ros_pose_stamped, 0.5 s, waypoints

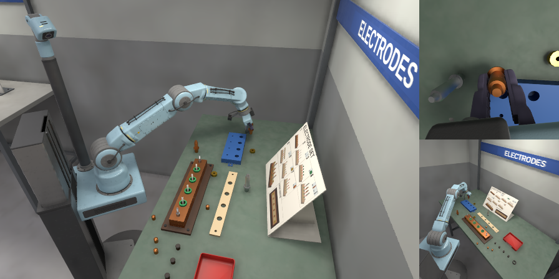R 817 54 958, 40 -16 -90, -38 -92 0, 19. Base. Camera 129 -1042 1734, 31 77 -56, 92 -38 -1
pose: {position: {x: 0.8171, y: 0.0538, z: 0.9577}, orientation: {x: 0.957, y: -0.190, z: 0.215, w: 0.040}}
gripper: {position: 0.0188}
base: {forward: 0.0000, left: 0.0000, turn_left: 0.000}

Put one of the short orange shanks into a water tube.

pose: {position: {x: 0.6538, y: -0.0418, z: 1.0132}, orientation: {x: 0.884, y: -0.414, z: 0.196, w: 0.092}}
gripper: {position: 0.0000}
base: {forward: -0.0001, left: 0.0000, turn_left: 0.000}
